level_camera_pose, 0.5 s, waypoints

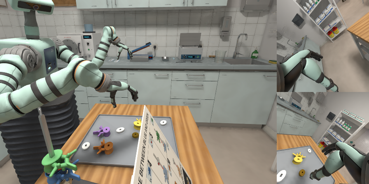R -57 261 554, 16 95 27, 92 -24 32, 67, tips 13 -1 105, 18 79 105, 3 80 106. L -102 196 1156, 0 100 0, -98 0 -19, 81, tips 13 10 103, 18 -89 104, 3 -90 105. Base. Camera 1305, 0 37 93, 100 1 0
R486565389516595527592476532067t500500500i500500500m500500500 L475549539500600500402500481081t500500500i500500500m500500500 B500500500

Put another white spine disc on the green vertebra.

R517592415520591536597488477068
